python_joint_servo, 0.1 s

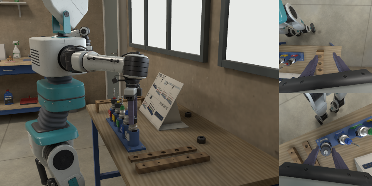R joints 91 73 -102 137 -98 82 111, 301 -270 140, 0 0 -100, 72 70 -1, 54. L joints 114 84 -95 115 101 -106 -152, 350 410 295, 0 0 -100, 8 100 0, 64. Torso joints 402. Base. Camera -342 -1337 580, 52 82 -24, 84 -54 -1
right.servo_j([1.581, 1.268, -1.783, 2.399, -1.716, 1.437, 1.939])
right.gripper.move(0.054)
left.servo_j([1.997, 1.470, -1.659, 2.014, 1.757, -1.854, -2.656])
left.gripper.move(0.064)
torso.move(0.402)
base.move(0.000, 0.000, 0.000)

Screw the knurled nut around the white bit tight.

right.servo_j([1.570, 1.267, -1.770, 2.402, -1.720, 1.442, 1.471])
left.servo_j([1.998, 1.470, -1.660, 2.014, 1.757, -1.855, -2.656])
